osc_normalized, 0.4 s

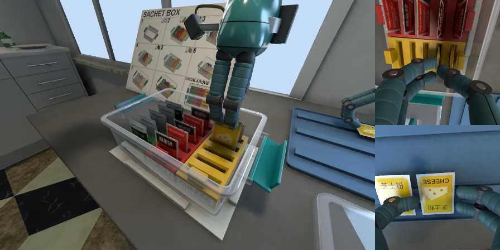R 553 -329 14, 0 0 -100, 33 94 0, 47, tips 0 -33 129, 12 31 131, -12 31 131. L 389 8 95, -7 2 -100, 94 -34 -7, 0, tips 0 7 145, 12 -8 146, -12 -8 146. Base. Head 15 35. Camera 193 23 210, 79 21 -58, 26 -97 0

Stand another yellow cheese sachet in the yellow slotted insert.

[-0.002, 0.002, -0.037, 0.000, 0.000, 0.000, 0.39, 0.000, 0.027, -0.002, 0.000, -0.034, 0.001, 0.000, -0.032, 0.001, -0.005, 0.006, -0.084, 0.000, 0.000, 0.000, 0.99, 0.000, 0.035, 0.018, 0.000, -0.031, 0.011, 0.000, -0.031, 0.011, 0.000, 0.000, 0.000, 0.000, 0.000]
